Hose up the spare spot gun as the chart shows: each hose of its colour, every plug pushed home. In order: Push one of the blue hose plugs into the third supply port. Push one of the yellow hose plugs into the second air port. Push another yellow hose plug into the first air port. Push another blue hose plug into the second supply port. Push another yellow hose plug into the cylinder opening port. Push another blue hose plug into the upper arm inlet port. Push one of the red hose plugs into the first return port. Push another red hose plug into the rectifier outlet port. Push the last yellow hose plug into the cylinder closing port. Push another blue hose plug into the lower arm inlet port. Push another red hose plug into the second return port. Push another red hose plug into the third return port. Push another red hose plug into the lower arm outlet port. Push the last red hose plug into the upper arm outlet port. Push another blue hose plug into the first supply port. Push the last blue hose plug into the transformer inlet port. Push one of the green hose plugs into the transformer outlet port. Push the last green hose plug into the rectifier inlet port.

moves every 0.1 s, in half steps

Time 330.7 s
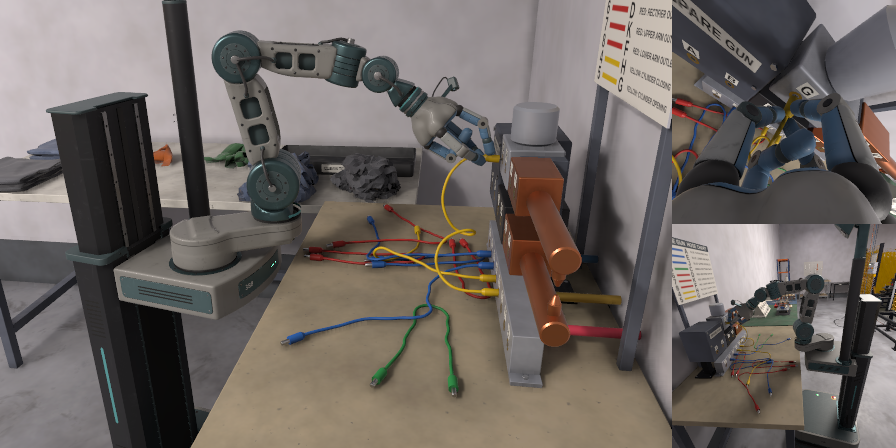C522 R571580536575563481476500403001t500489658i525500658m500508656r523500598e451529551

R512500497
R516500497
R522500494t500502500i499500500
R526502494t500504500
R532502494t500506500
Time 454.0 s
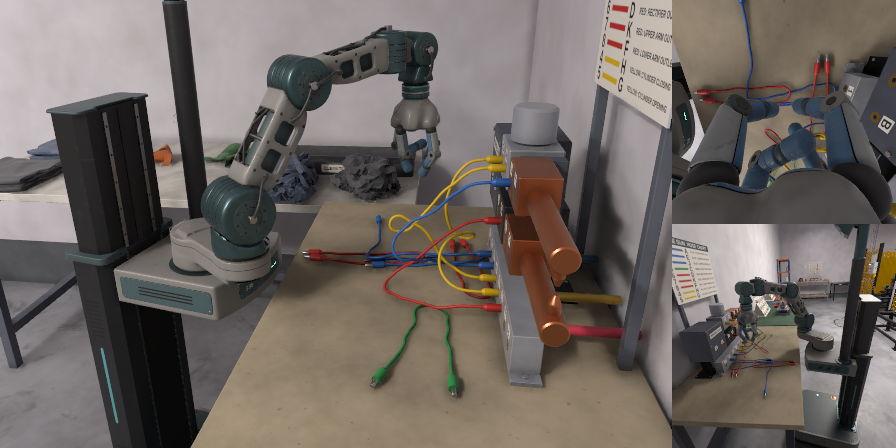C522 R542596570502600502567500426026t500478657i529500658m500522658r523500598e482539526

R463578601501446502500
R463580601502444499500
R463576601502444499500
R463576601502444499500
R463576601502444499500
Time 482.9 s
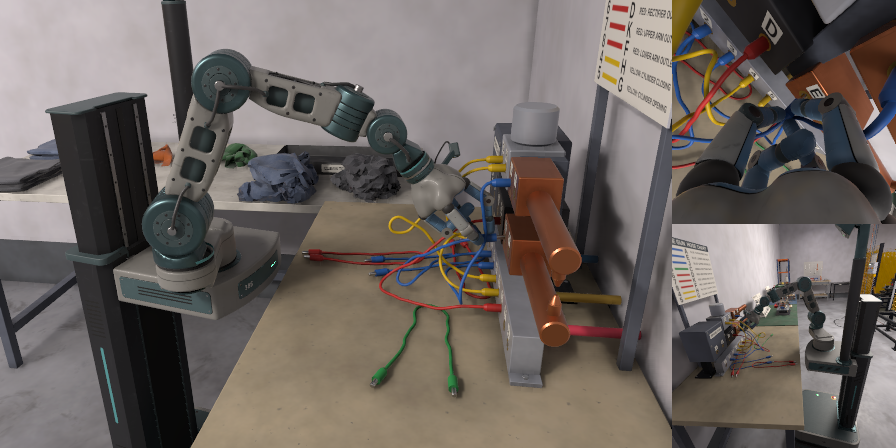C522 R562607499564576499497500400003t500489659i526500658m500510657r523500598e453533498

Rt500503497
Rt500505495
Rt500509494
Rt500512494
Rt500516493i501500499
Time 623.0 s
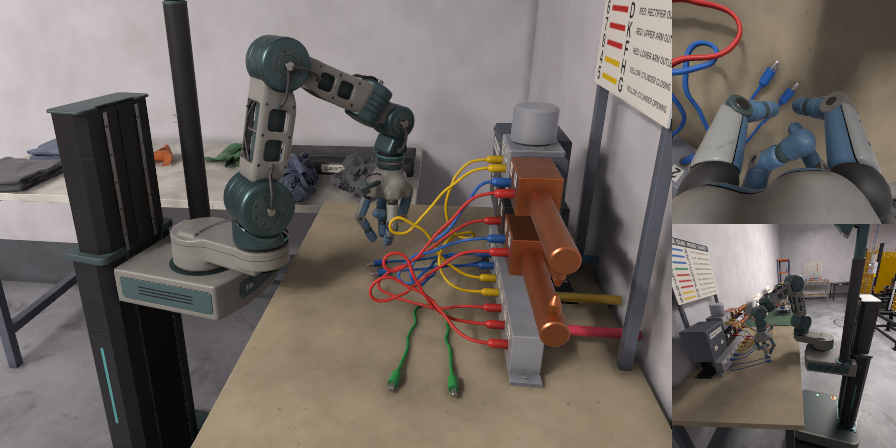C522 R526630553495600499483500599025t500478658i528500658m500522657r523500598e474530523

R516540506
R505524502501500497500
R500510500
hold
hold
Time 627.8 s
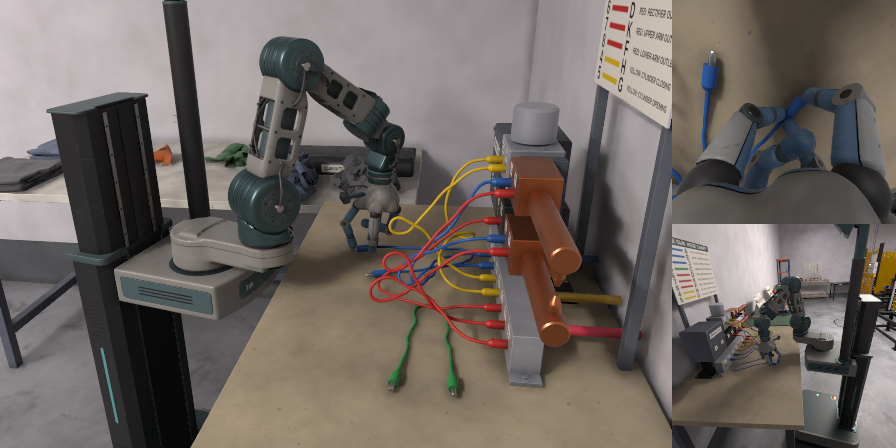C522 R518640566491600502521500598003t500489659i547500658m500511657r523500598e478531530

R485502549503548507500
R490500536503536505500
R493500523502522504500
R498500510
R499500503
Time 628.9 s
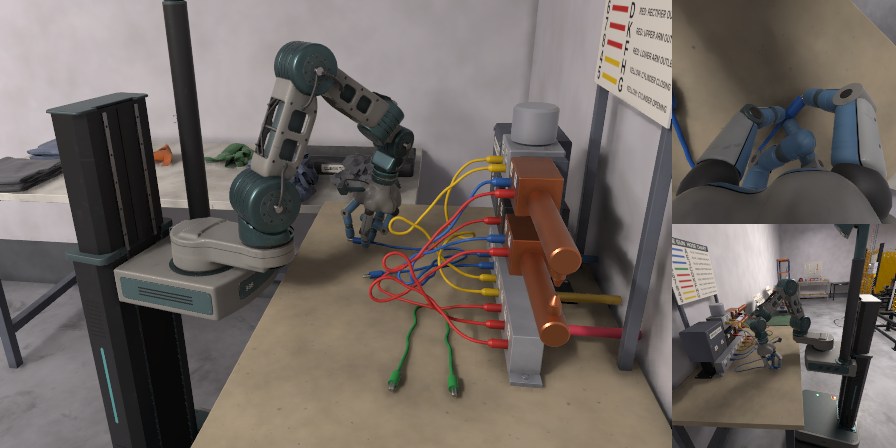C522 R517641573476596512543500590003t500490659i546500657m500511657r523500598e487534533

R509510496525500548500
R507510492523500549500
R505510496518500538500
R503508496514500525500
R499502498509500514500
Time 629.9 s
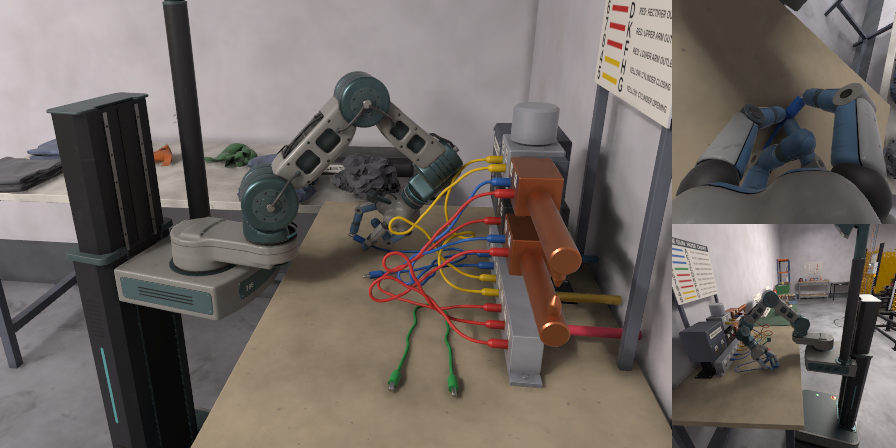C522 R517642573442577528543499590003t500490659i546500657m500511657r523500598e511548531

Rt500502495m500483490
Rt500500495i492500502
Rt500506494i489500500m500484490
Rt500511494i488500499m500484490
Rt500517494i488500498m500484489
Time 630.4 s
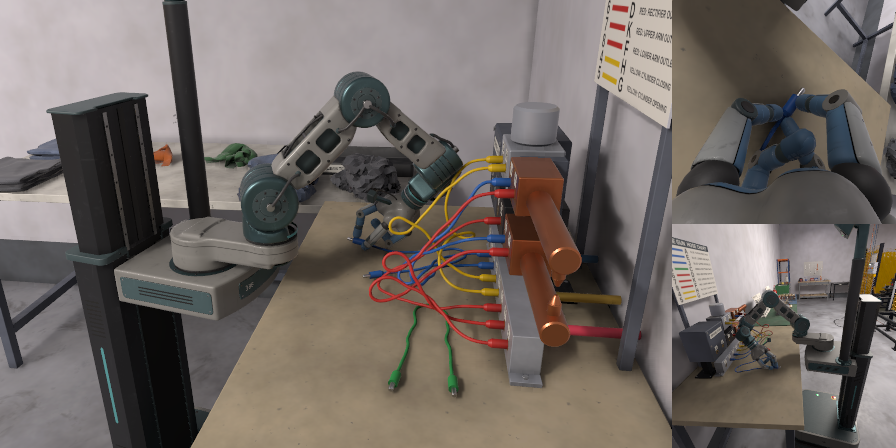C522 R517643573442577528543499590003t500485657i534500659m500507655r523500598e511548531

hold
Rt500509500i487500497m500494497
Rt500511499m500489494
Rt500513498i490500498m500485492
Rt500514495i493500498m500483490
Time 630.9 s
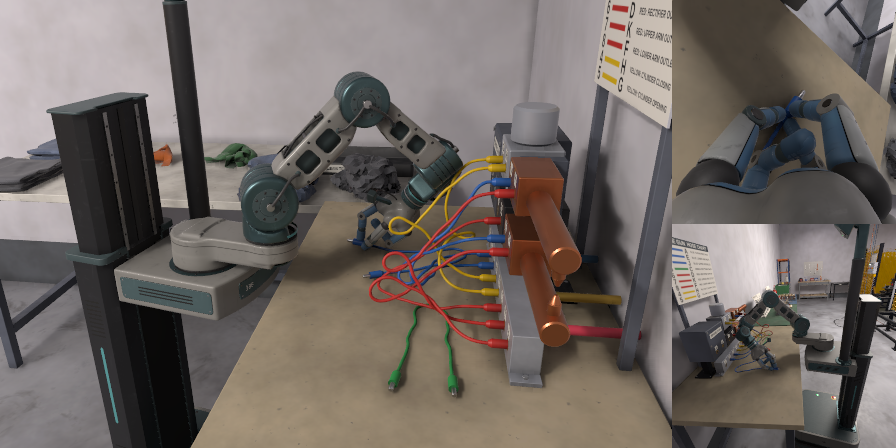C522 R517643573442577528543499590003t500491660i522500657m500512658r523500598e511548531

Rt500513492i494500498m500483490
Rt500507494
hold
hold
hold
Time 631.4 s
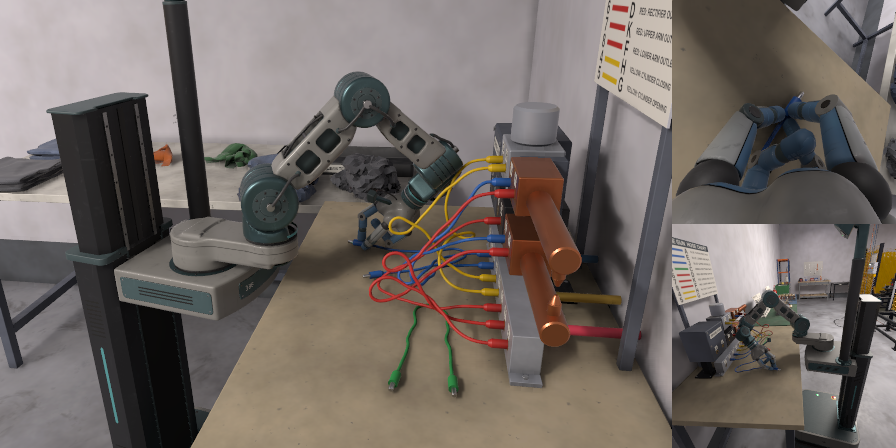C522 R517643573442577528543499590003t500489659i521500656m500511657r523500598e511548531

R500490500
R500480500500502500500
R501466502499504498500
R500456504499510498500
R501456511496524497500
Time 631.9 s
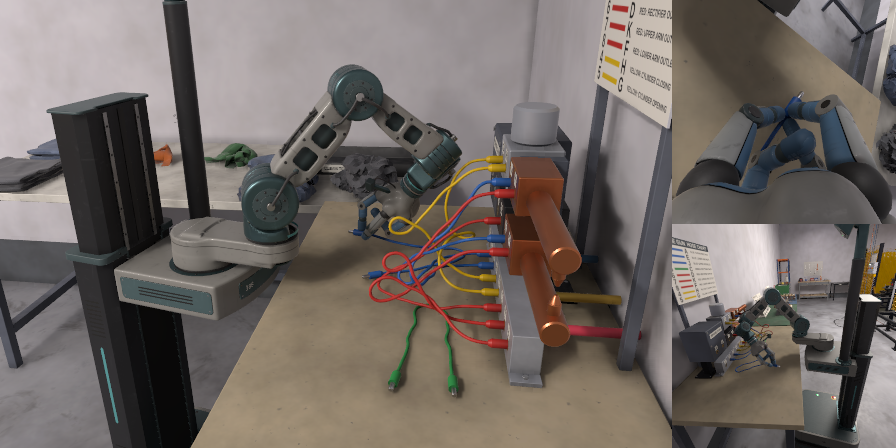C522 R517635574445578531548499588003t500489659i521500656m500511657r523500598e508545531

R504462518495538494500
R505470524493552490500
R505476529490562489500
R504480531487566491500
R504480533488568492500
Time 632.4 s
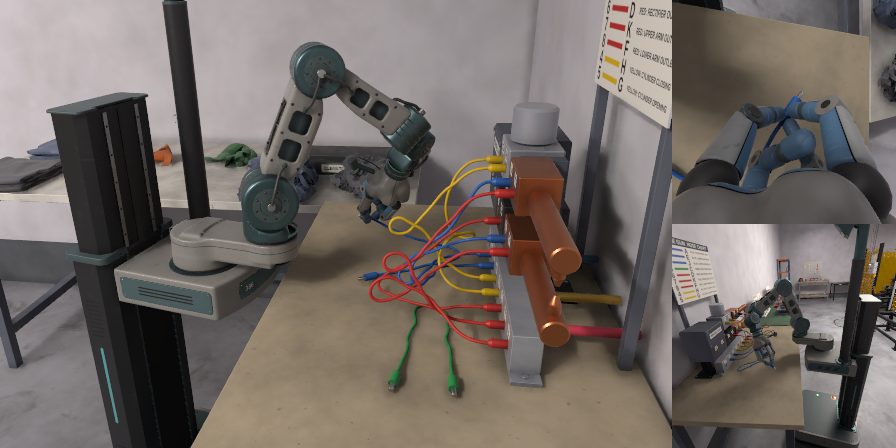C522 R519629580469584544582500557003t500489659i521500656m500511657r523500598e490534528

R505480535486568493500
R506480532486568493500
R514484525488568497500
R522488514490568498500
R533492500493568499500
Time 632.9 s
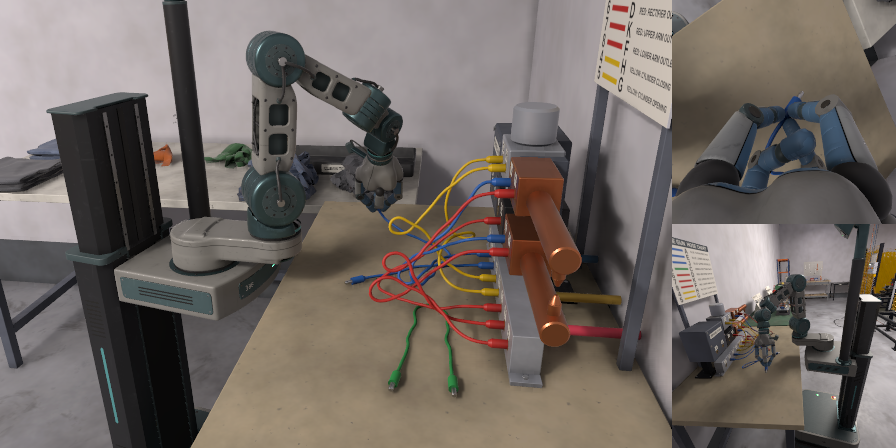C522 R524624588504590543600500491003t500489659i521500656m500511657r523500598e471528530

R541496490497568499500
R547498483500570500500
R548500480500570500500
R548500480499570498500
R547500478501570497500
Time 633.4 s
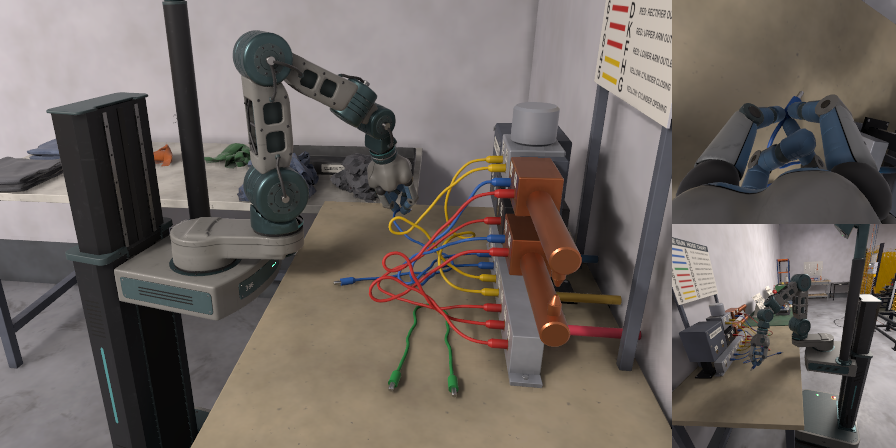C522 R538624583529590532574500433003t500489659i520500656m500511657r523500598e464528533

R546502476506568493500e491500513
R542506472508564488500e492500512
R531508472508554483500
R524506476507546481500
R520508477505542482500e506500504
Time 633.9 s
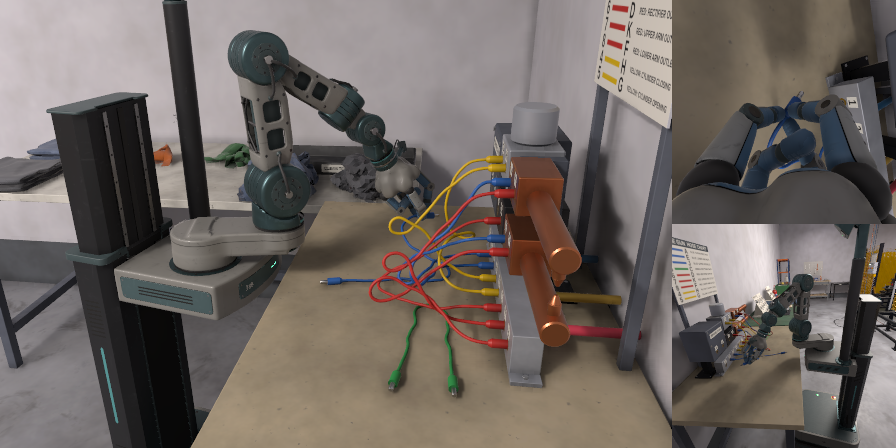C522 R547625575552584517531500405003t500489659i520500656m500511657r523500598e462528537

R523512474503544479500e535498495
R529514471502550475500e550500512
R533514471502550475500e554504545
R538516478500544476500e554510570
R542522481498534481500e555516571
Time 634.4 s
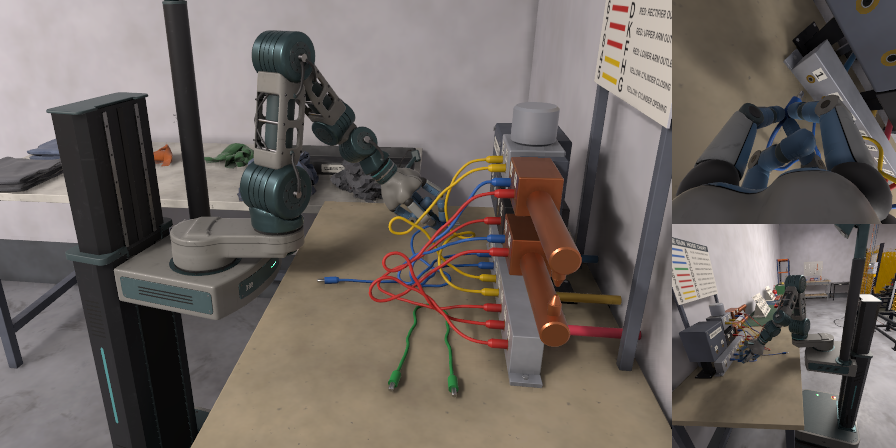C522 R557629568570571493490500401003t500489659i520500656m500511657r523500598e474529544

R543528484498522490500e552522555
R544532486497510495500e548524537
R541532490
R534526493500500500500
R522518496
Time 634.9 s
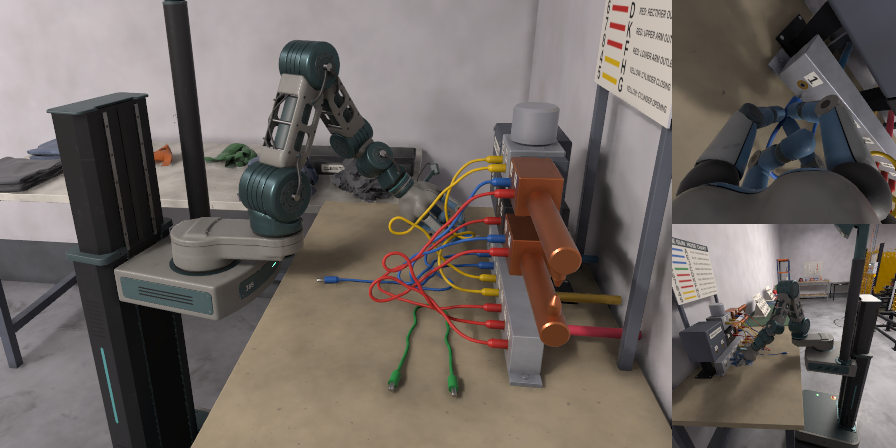C522 R567636565572568487482500402003t500489659i520500656m500511657r523500598e485535553

R512510497
hold
hold
R500500500
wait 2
R506498499501500506500
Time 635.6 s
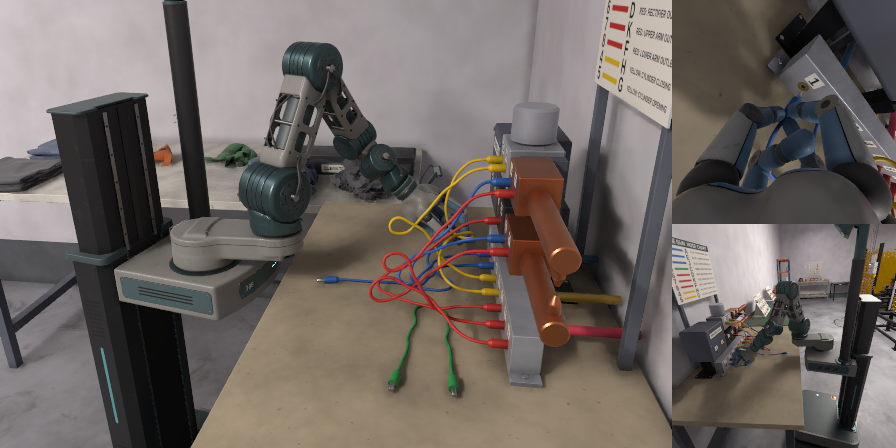C522 R569637565571569487483500402003t500489659i520500656m500511657r523500598e487535553

R513496500501500513500
R517494499503498516500
R515492500503498516500
R509494500502498510500
hold
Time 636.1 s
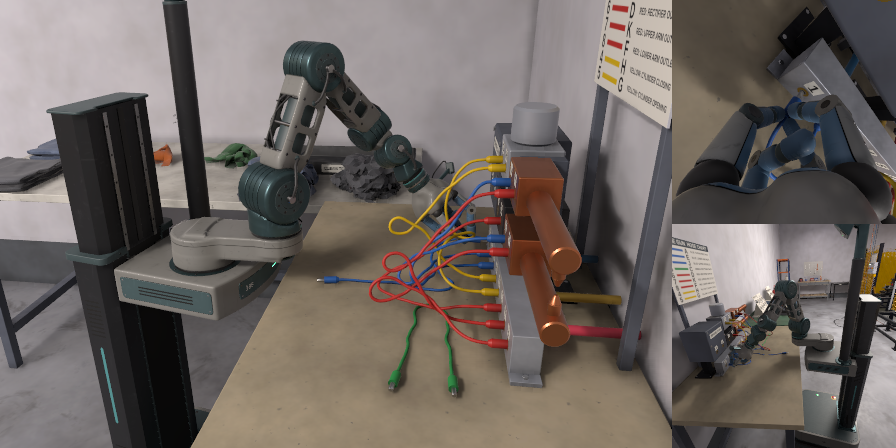C522 R572636565563577489484500401003t500489659i520500656m500511657r523500598e488535549

hold
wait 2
R503504496
R506508493
R507510490
R506510493
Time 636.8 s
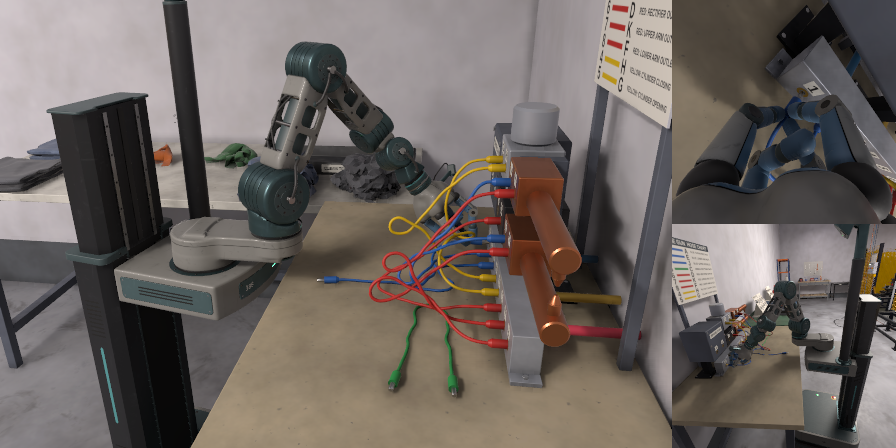C522 R573637563563577489484500401003t500489659i520500656m500511657r523500598e489535548

R505508496
R505504497
R507502497t500503497
R510500498t500505495
Rt500506494
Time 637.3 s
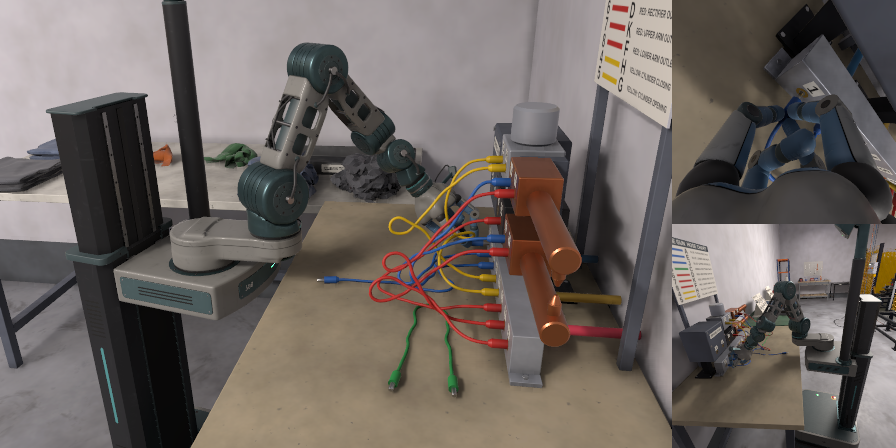C522 R574638563564576489484500401003t500487659i520500656m500509656r523500598e490536548

R505504496t500510492m500487492
Rt500514492m500488493
R501504497t500518492m500489494
hold
R504504498499500498500
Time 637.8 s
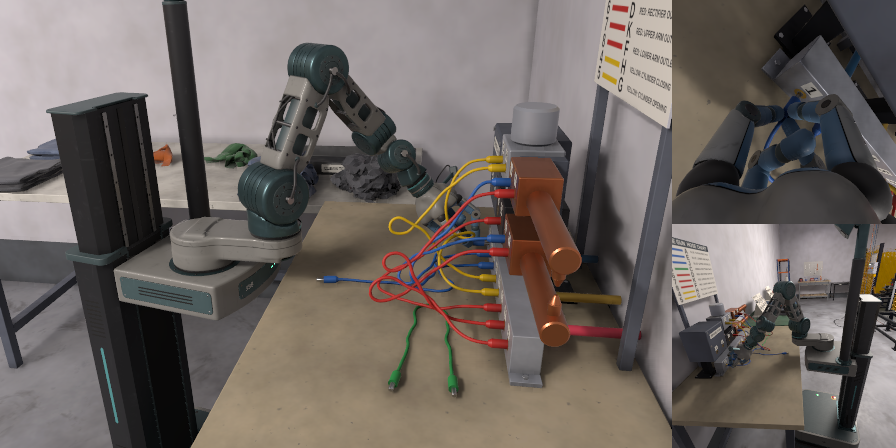C522 R574638563564576489484500401003t500487658i520500656m500509656r523500598e490536548

R505506496498496490500t500504499
R509506496499494487500t500506498
R520504495500496491500t500508497
R526502494t500511495
R530500493499500498500t500514493
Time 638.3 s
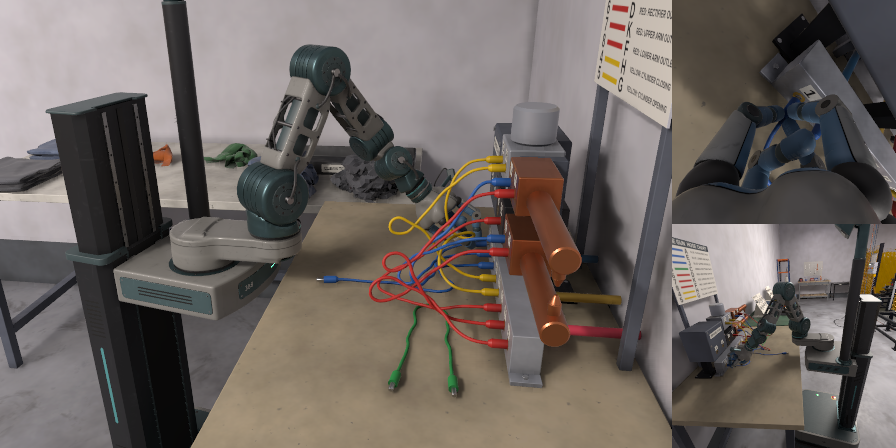C522 R575639562569572491487500401003t500488659i520500656m500510657r523500598e492537549

R534502493t500516492
R538502491
R535502490
Rt500502498
Rt500504497
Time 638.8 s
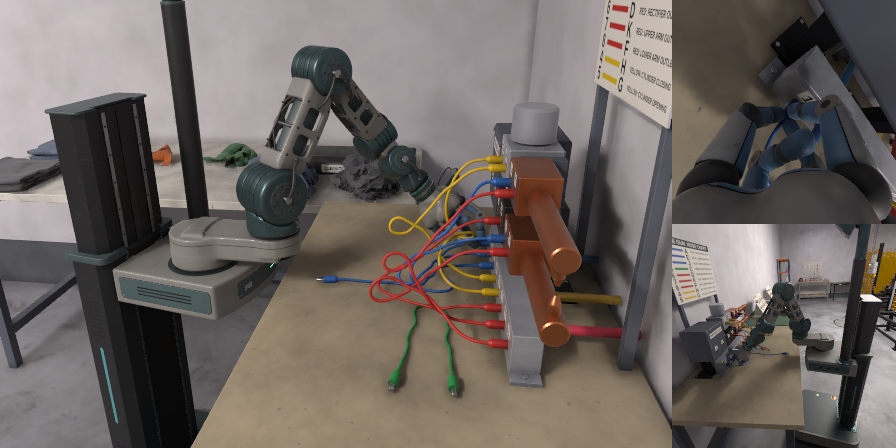C522 R578638562569572491488499401003t500488659i520500656m500511656r523500598e493537549

Rt500506496
R525504493501502497500t500509496
Rt500513495
Rt500516494
R521504493
R516504492t500503498
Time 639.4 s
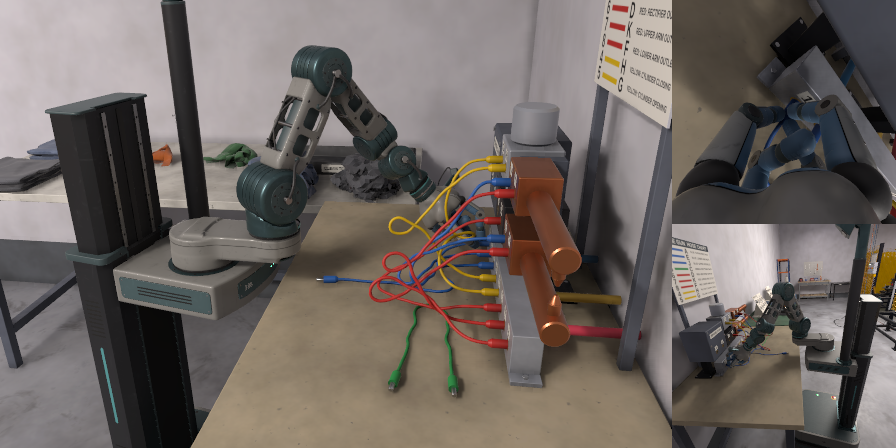C522 R578638562569572491488500401003t500489659i519500656m500511656r523500598e493537549

R508504494t500504497
R499504494t500506496
R495504498t500510494
R493504499t500514493
R493504499t500517492i497500499m500489494
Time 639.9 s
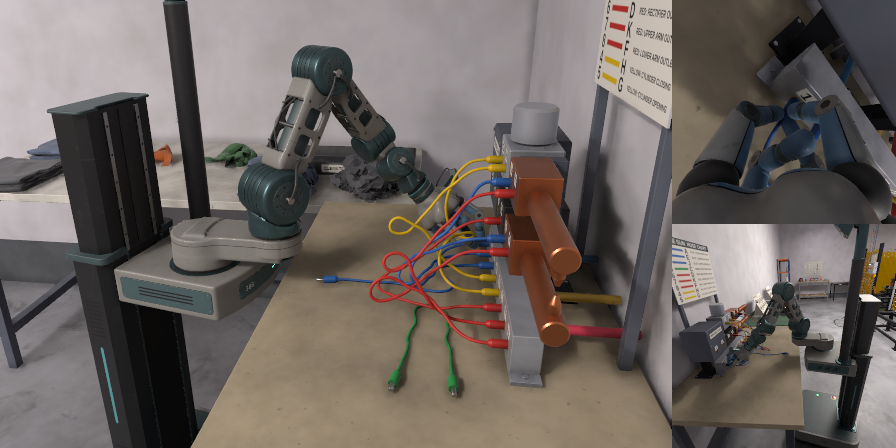C522 R577638562570571491487500401003t500487658i520500656m500509656r523500598e492537549

hold
R495502498
hold
hold
Rt500489498i507500499m500508500
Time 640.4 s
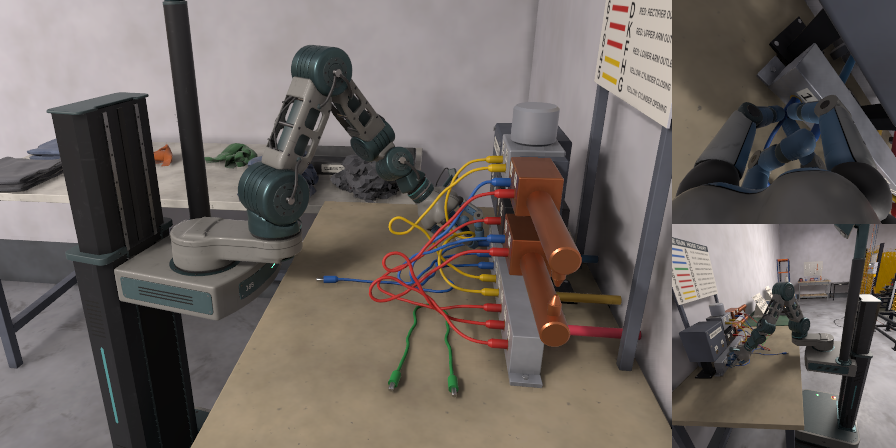C522 R577638562570571491487500401003t500488659i519500656m500510657r523500598e492537549

hold
Ri507500499
Rt500489500i509500500m500508499
Rt500497501i504500502m500507501
Rt500500501i502500502m500505501
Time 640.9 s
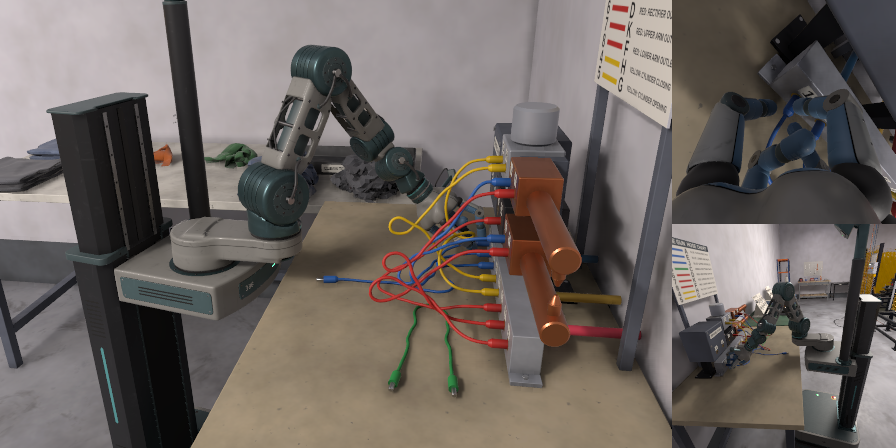C522 R576639562570571491487500401028t500474657i530500656m500521656r523500598e492537549

Rt500503501
Rt500503500i499500501
hold
hold
R492494502
R483484501
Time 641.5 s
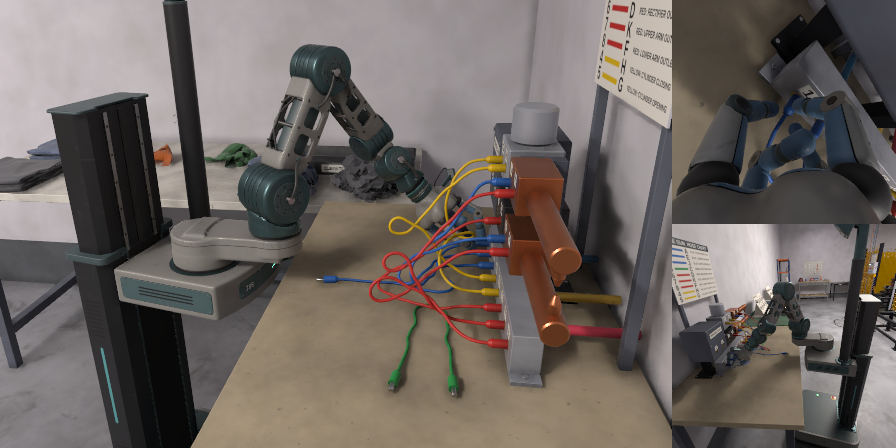C522 R576638562570571491487500401026t500478658i529500657m500522657r523500598e491536549

R467468504501498502500
R451456508501496506500
R437444512501492511500
R427438514500488515500
R421440515500482520500
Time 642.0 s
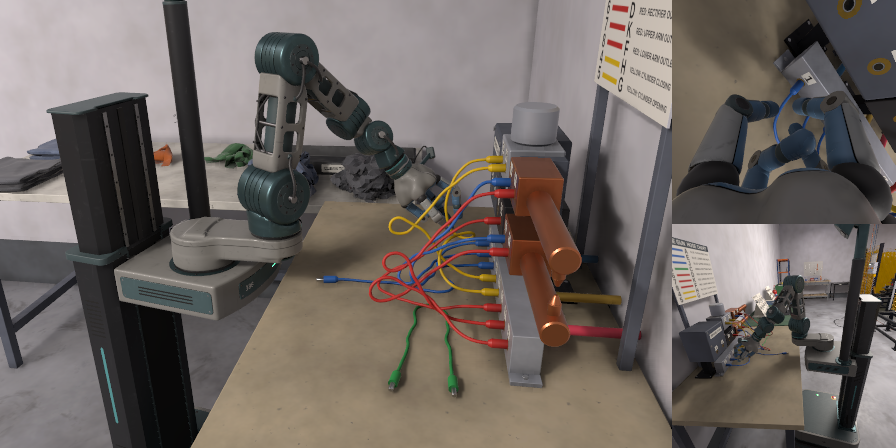C522 R560624565564577496494500400026t500478658i529500657m500522657r523500598e475530539

R419444511499472522500
R425456504497458528500
R428468496496444530500
R432480492491430533500
R435488488487418533500
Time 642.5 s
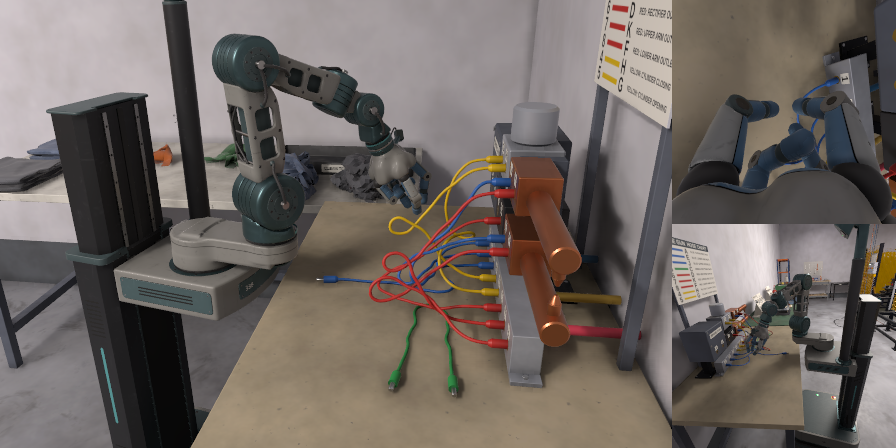C522 R539616565540590516541498409026t500478658i529500657m500522657r523500598e459529519

R437490487484414532500
R437492487480414529500
R438494489476414524500
R439496488474414519500
R445502481475412514500
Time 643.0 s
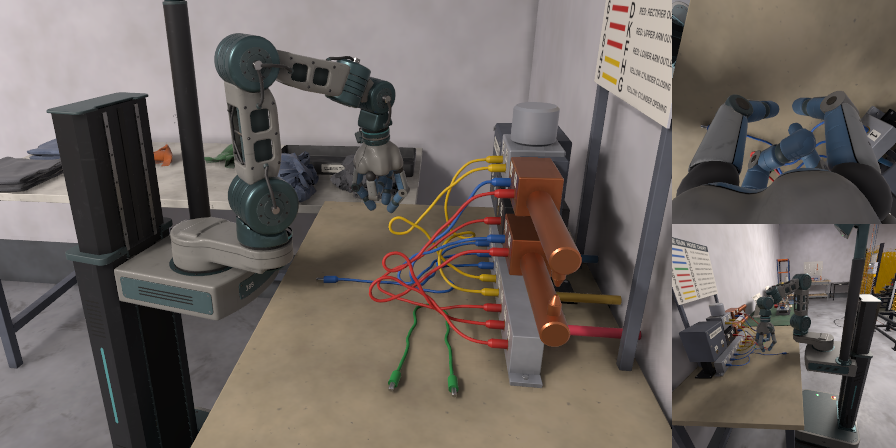C522 R522614562506599514594499465026t500478658i529500657m500522657r523500598e459528517

R451508474481410507500
R460514466488410503500
R466516461494410501500
R467518458496410500500
R469520457496408500500
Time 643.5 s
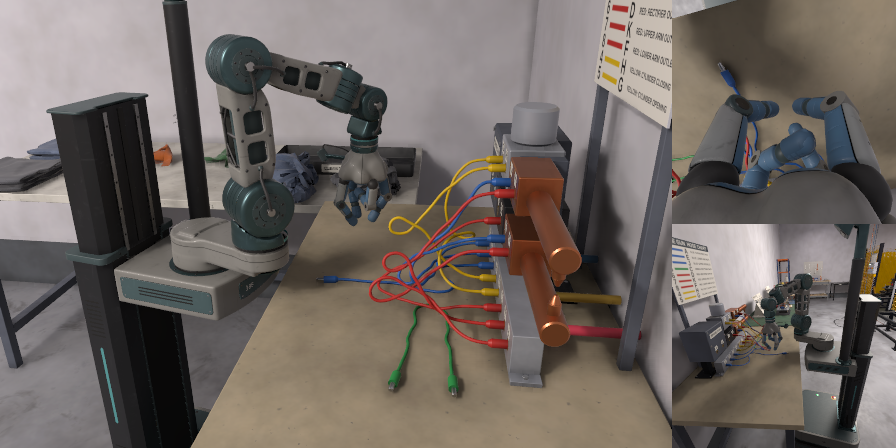C522 R511619552498600506589499546026t500478658i529500657m500522657r523500598e456528513

R469520457496408500500
R469520457497410499500
R468520455499412498500
R468524451499418498500
R472534449497430499500
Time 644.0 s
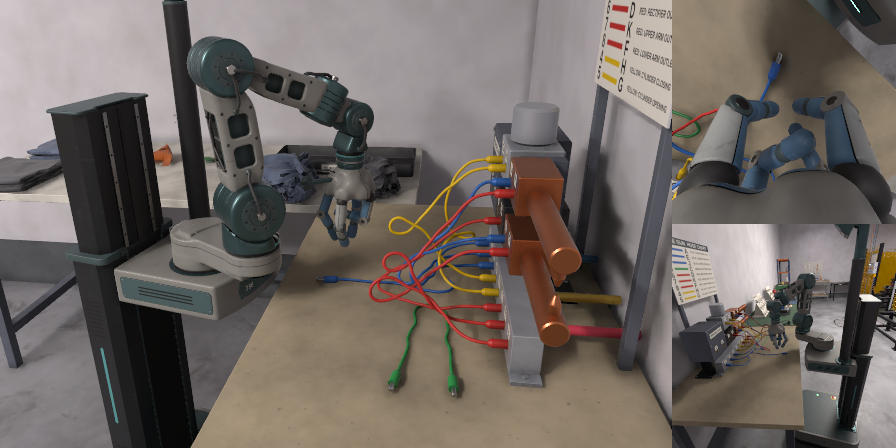C522 R503625540496600502529499596026t500478658i529500657m500522657r523500598e450529507

R475542450497444499500e489496481
R481546458500462500500e500496487
R487546468500478500500e509498496
R495538485
R498524496
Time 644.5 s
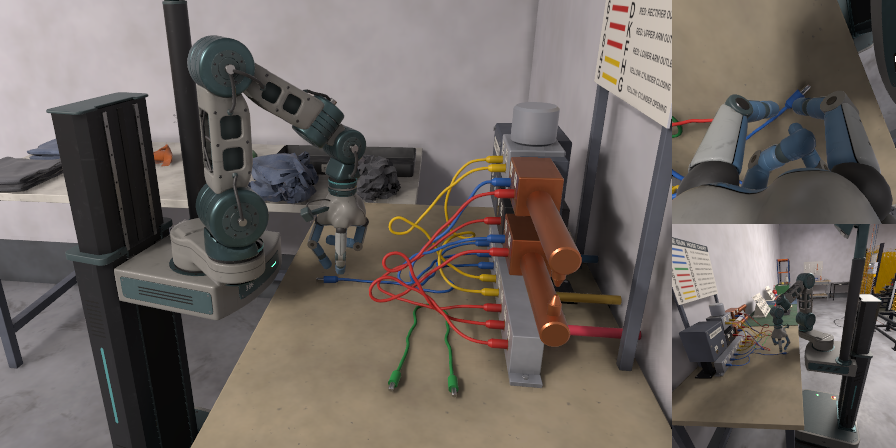C522 R500636531496600500504500600026t500478658i529500657m500522657r523500598e450528504

R499510498500500500500
hold
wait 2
Rt500504500i510500500m500495500
hold
Rt500504500i510500500m500496500
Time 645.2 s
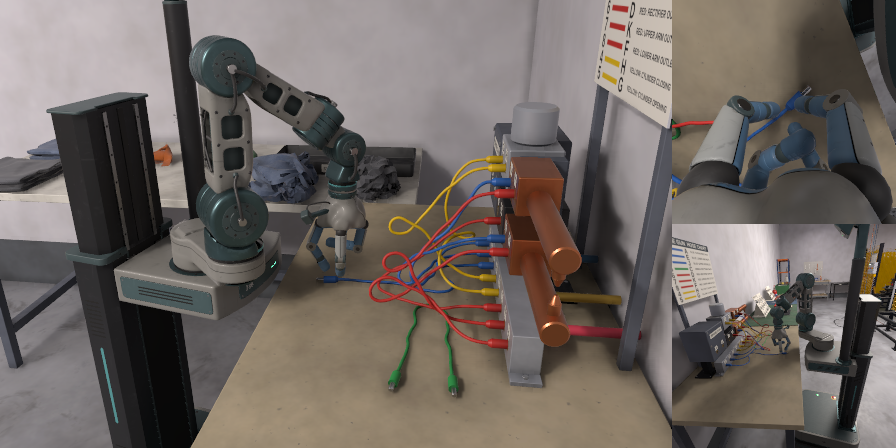C522 R499637531496600500504500600021t500480658i535500657m500520657r523500598e451528505

Ri511500500
Ri508500500
hold
hold
hold
hold
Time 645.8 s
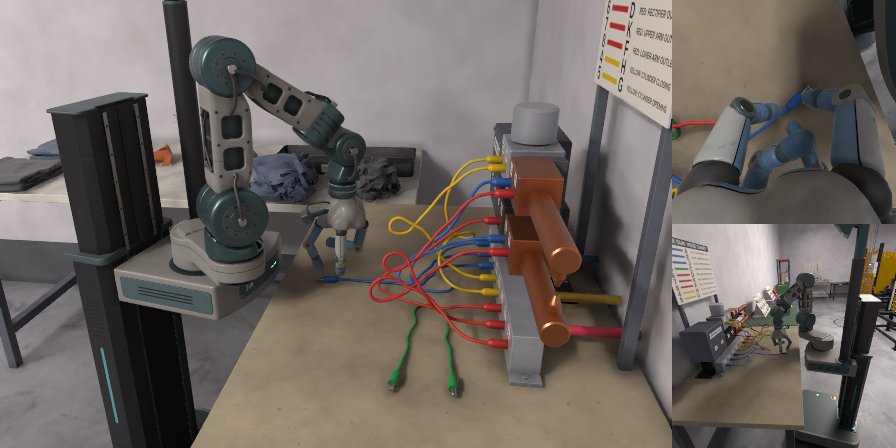C522 R499637531496600500504500600017t500482658i545500657m500518657r523500598e451528505

R501506502
R499512503500498500500
R498518505499496498500
R497520504499496498500
R499520503502496499500
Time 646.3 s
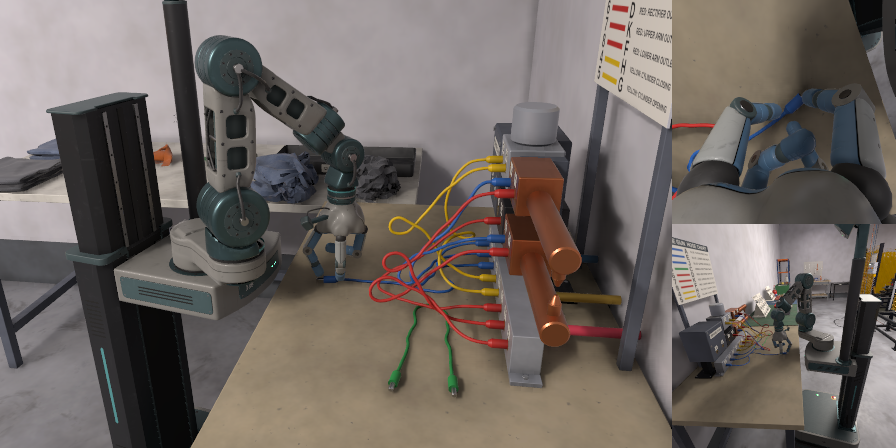C522 R499641532497600500501500600017t500482658i545500657m500518657r523500598e453528506

R499518503
R498512501e506506499
R500508500i499500500e504506498
Ri497500500e502504499
Ri496500501
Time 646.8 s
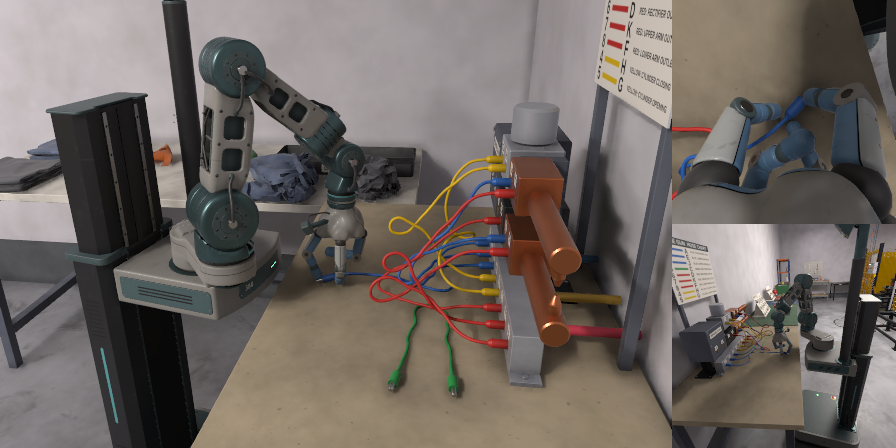C522 R499642532496600500501500600017t500482658i547500657m500518657r523500598e455529507

R502504499499500498500i494500501
R502504499i492500501
Ri491500500
Ri491500500
Ri490500498
Rt500508500i495500499m500490498
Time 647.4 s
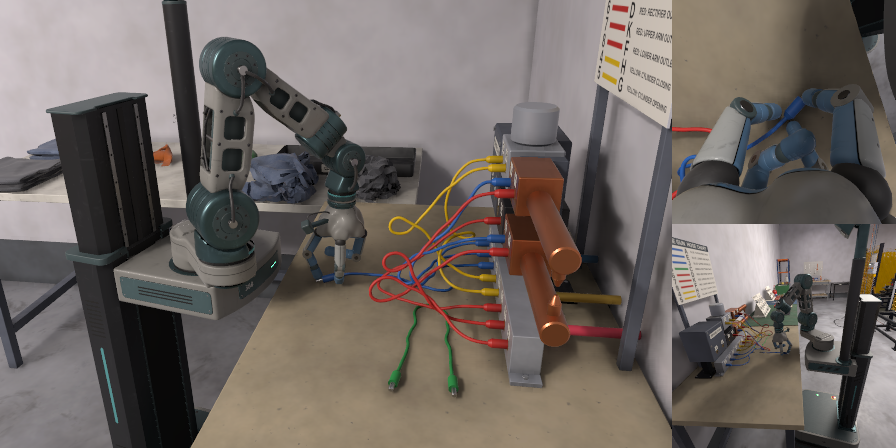C522 R499642532495600500501500600017t500482658i545500658m500518657r523500598e455529507

Ri495500498
Ri495500497m500489497
Ri494500497m500491497
Rt500505498m500487494
Rt500507497i492500499m500486493
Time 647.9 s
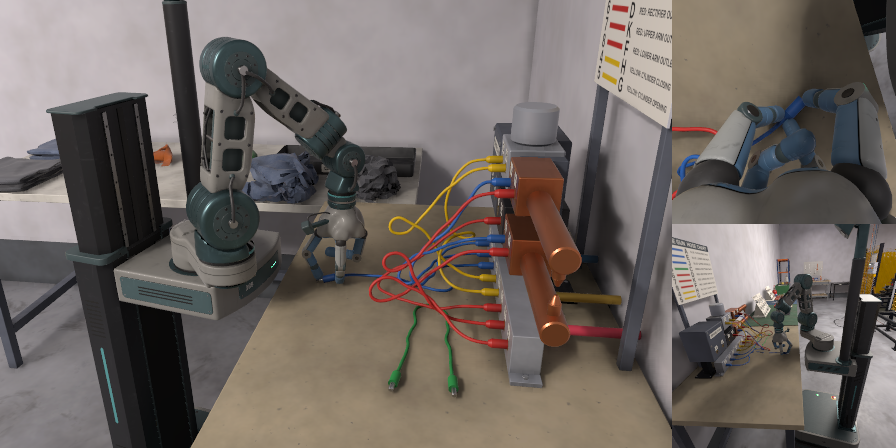C522 R499643532496600500501500600004t500488659i545500656m500510657r523500598e455529507

Rt500509496i493500501m500485491
Rt500511495i493500502m500484490
Rt500513493i493500502
Rt500515492i493500502
hold
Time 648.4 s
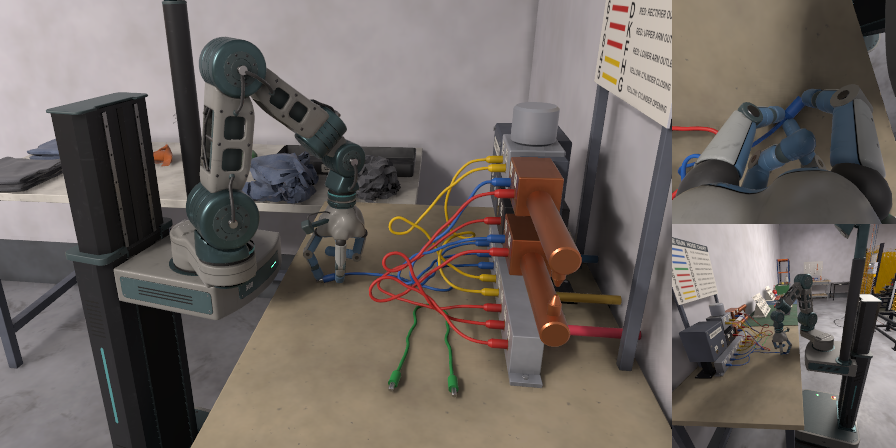C522 R499642532496600500501500600003t500489658i545500659m500511657r523500598e455529507

hold
R499504503501504497500
R497500508501508497500
R491496519499516498500
R488490530500524500500
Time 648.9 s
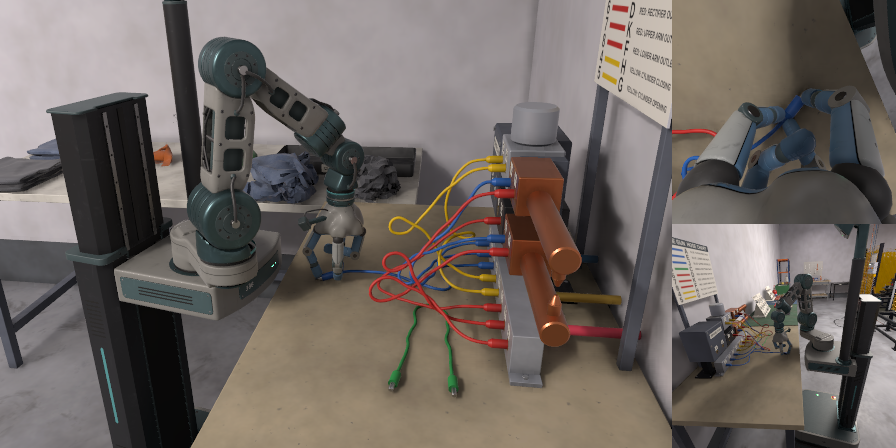C522 R498641535495600500509500600003t500489658i544500660m500511657r523500598e454529507

R492488544500532500500t500503498i505500497m500487493
R496490553501536502500t500504497i507500497m500484491
R501494564502540504500t500506496i507500497m500484490
R507498567502542504500t500508496i503500498m500484490
R510500568502544504500t500511495i498500500m500484490
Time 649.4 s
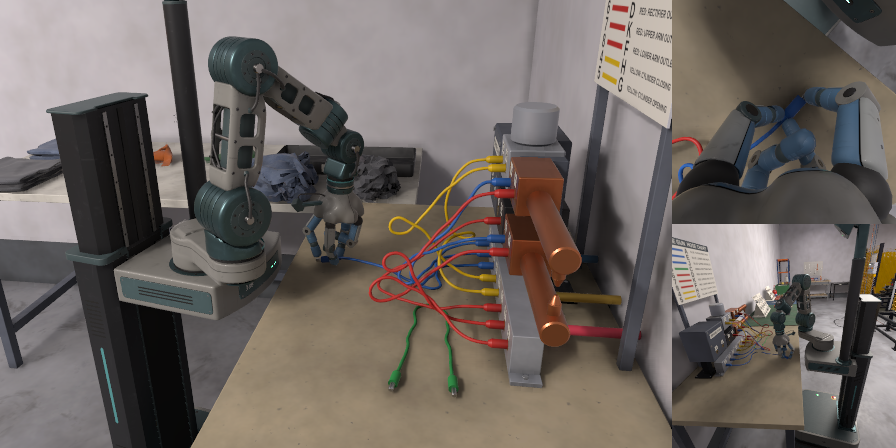C522 R497640549494600502540500592003t500488658i549500657m500510656r523500598e458529511

R512498567504544503500t500513494i497500501
R516498568504544503500
R520502566504546503500
R524504566504546503500
R525502563505546502500e528514531
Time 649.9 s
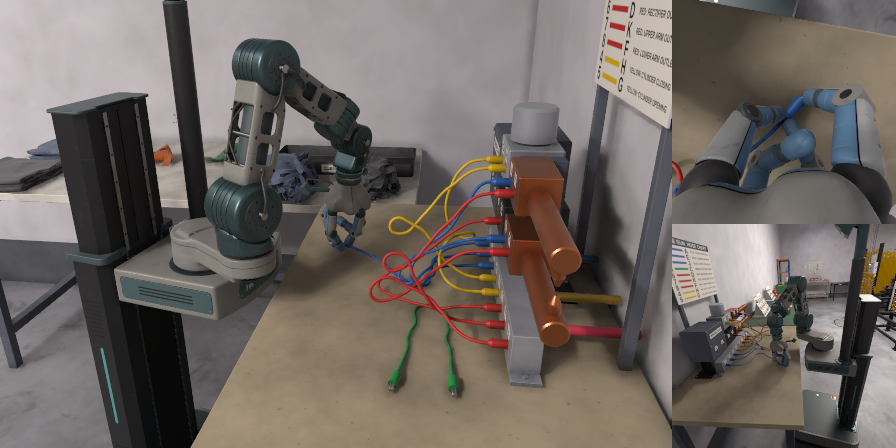C522 R503640569493599508576500564003t500488658i546500657m500510656r523500598e467531521

R523502560505542502500e526512528
R522502552505538502500e523510525
R516502539503528501500e516506521
R509502524503518501500e510504511
R505500511e504502503
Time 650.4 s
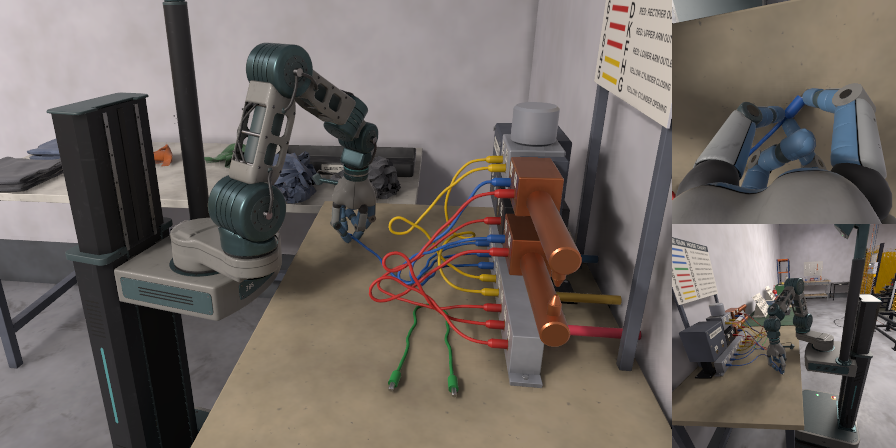C522 R507640579494599512591500542003t500488658i546500657m500510656r523500598e473533527

R501498502502502499500
hold
R500500500
hold
R500500500504500503500
R501502497511500506500
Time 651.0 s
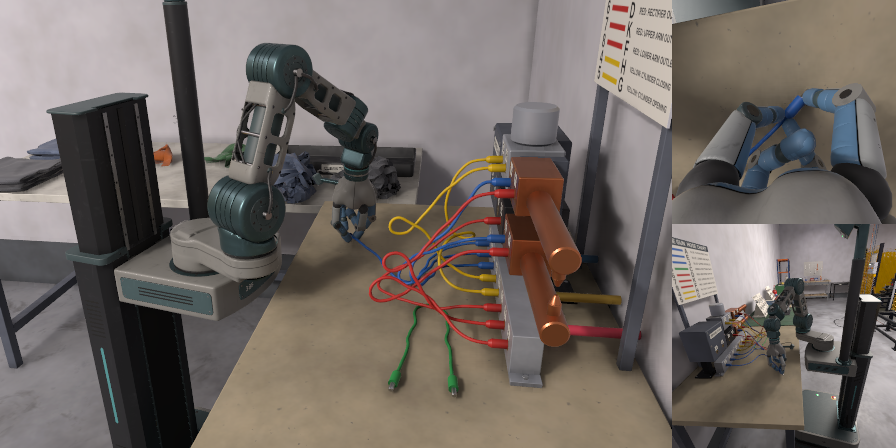C522 R507640580494599514591500542003t500488658i546500657m500510656r523500598e473534527

R502504495525500511500
R503508492537500518500
R503508492546500523500
R505510491550500523500
R503508492547500520500
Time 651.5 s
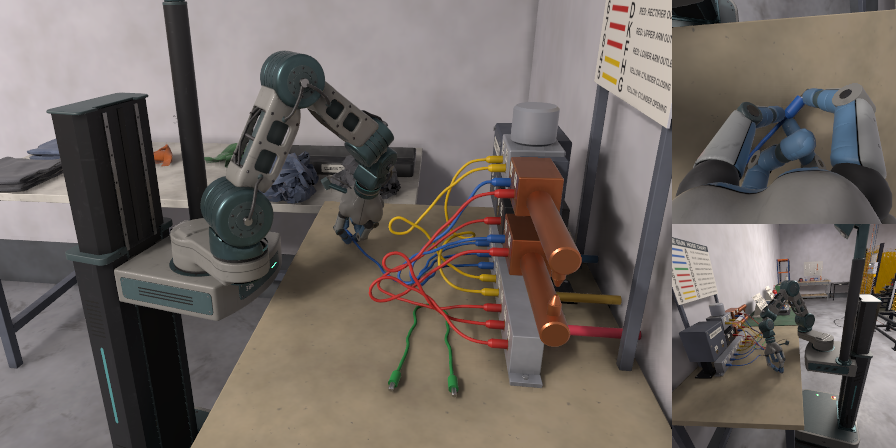C522 R507642579480587544591500542003t500488658i546500658m500510656r523500598e480538519

R502504495535500514500
R502502499519500509500
R502500499508500503500
hold
hold
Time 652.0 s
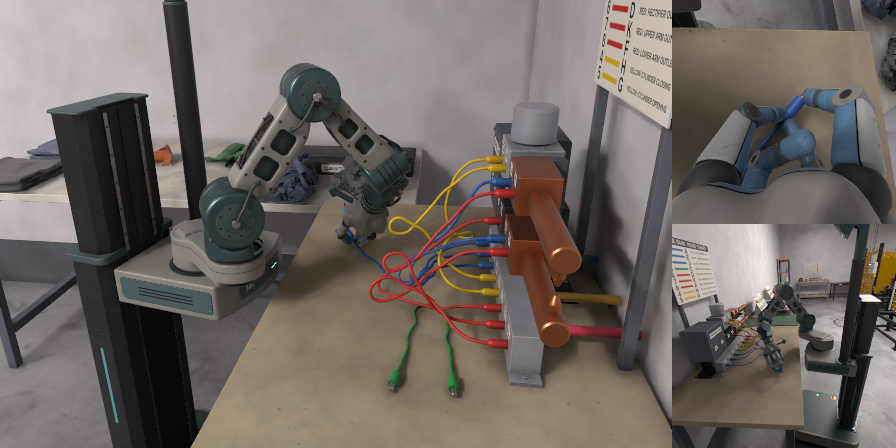C522 R508642579474577558591499542003t500489658i546500658m500510657r523500598e487542515

R500502500501500502500
hold
hold
Rt500503499i489500500m500490495
Rt500505498i492500502m500485492
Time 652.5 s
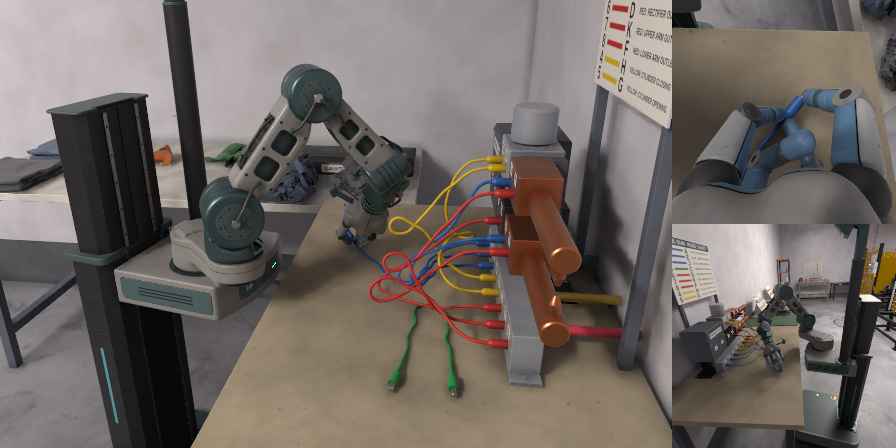C522 R508642579473576559591500542003t500488658i544500658m500510657r523500598e488542515

Rt500506497i492500502m500484491
Rt500509496i491500501m500484490
Rt500511495i489500499m500484490
Rt500513494i488500499
Rt500514492i487500497
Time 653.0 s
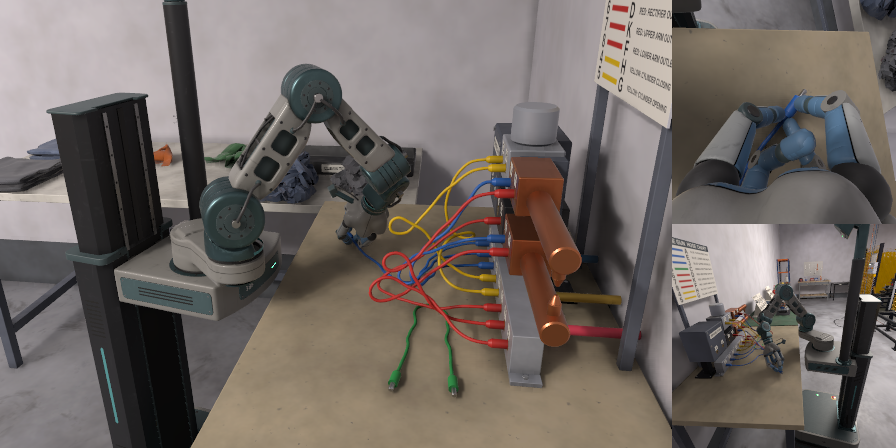C522 R508642579473576559591500542003t500489659i532500659m500510657r523500598e488542515

hold
hold
hold
hold
hold
hold
